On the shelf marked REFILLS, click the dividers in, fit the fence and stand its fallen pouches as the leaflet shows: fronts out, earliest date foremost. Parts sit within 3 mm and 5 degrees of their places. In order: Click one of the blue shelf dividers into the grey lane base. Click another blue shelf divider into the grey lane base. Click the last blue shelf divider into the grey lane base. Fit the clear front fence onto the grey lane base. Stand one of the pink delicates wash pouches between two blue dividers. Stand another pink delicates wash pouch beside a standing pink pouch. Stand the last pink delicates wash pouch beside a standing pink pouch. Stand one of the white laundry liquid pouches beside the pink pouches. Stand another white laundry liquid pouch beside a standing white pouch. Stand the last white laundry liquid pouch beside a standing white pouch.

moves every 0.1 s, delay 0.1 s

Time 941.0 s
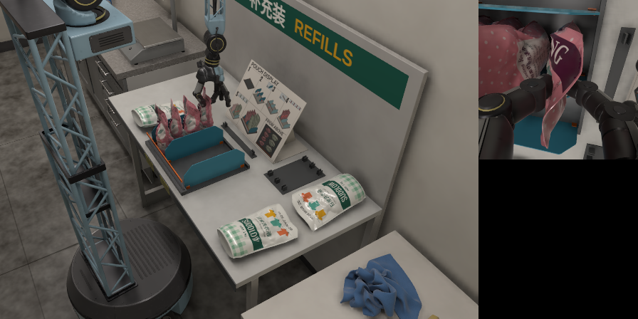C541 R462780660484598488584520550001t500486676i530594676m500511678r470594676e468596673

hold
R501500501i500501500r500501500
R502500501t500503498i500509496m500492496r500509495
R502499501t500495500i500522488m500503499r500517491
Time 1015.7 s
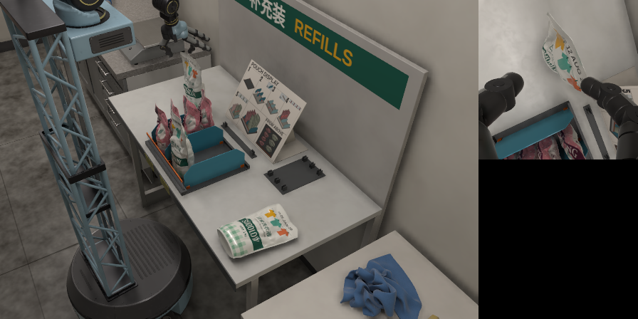C541 R434748717511594531598484514066t500448676i530625657m500537678r470625657e442569684

R516499516482473501500t500511500
R517500515481473500500t500503500m500498500
R516505515483476500500t500506498i500497503m500489497r500498501
R514519514488484500500t500503500i500500501m500501500r500500499
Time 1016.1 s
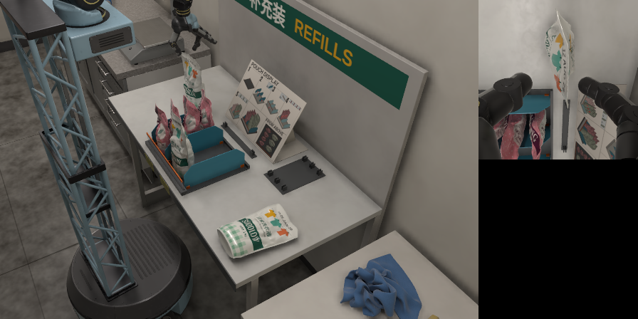C541 R440748722501600510585494553053t500457676i530625657m500534678r470625657e431566689

R513534511493491500500t500505500m500503500r500501499
R508545506t500504500
R503546502499499499500t500503500
R500542499i500501499
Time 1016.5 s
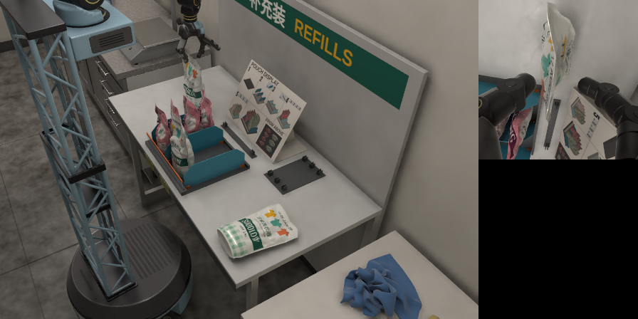C541 R444762726499600500578501563049t500462676i530624658m500534678r470625656e430578698

R499533499
R500522500
R500513499
R500505500
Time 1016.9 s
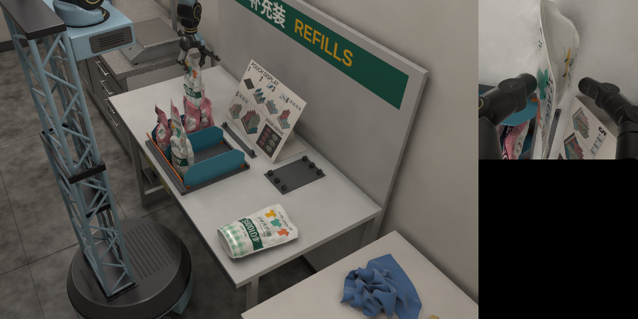C541 R444774726500600500578500563048t500463676i530623658m500534678r470625657e431591703

hold
R500500500
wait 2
Rt500504500m500496500
Rt500505500
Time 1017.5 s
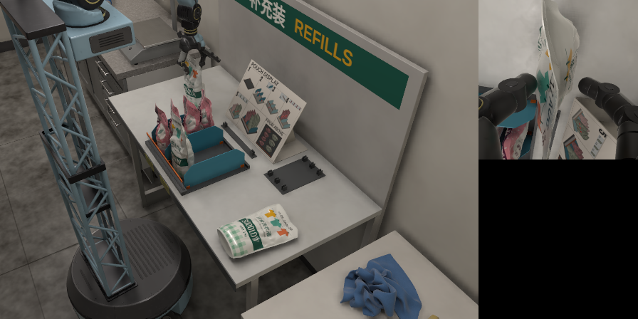C541 R444775726500600500578500563048t500463676i530623658m500534678r470625657e431593703

Rt500505500m500496500
Rt500505500m500496500
Rt500505500m500496500
Rt500505500m500496500
